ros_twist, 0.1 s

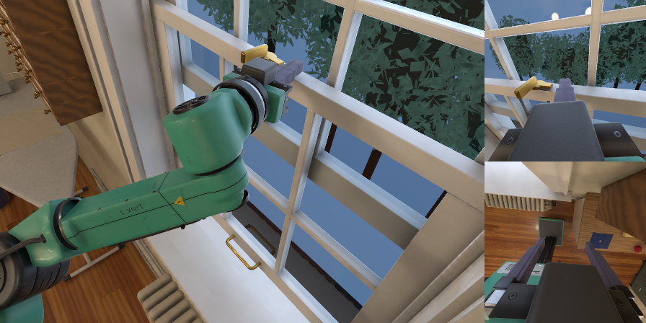R 387 -201 1393, 0 0 -100, 0 -100 0, 80. L 665 250 1605, 95 30 -9, 30 -96 0, 0. Camera 307 -38 1832, 48 54 -69, 76 -64 3

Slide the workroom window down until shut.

right_twist: {linear: {x: -0.002, y: 0.005, z: 0.001}, angular: {x: 0.00, y: 0.00, z: 0.00}}
right_gripper: {position: 0.080}
left_twist: {linear: {x: 0.007, y: 0.002, z: -0.063}, angular: {x: 0.00, y: 0.00, z: 0.00}}
left_gripper: {position: 0.000}
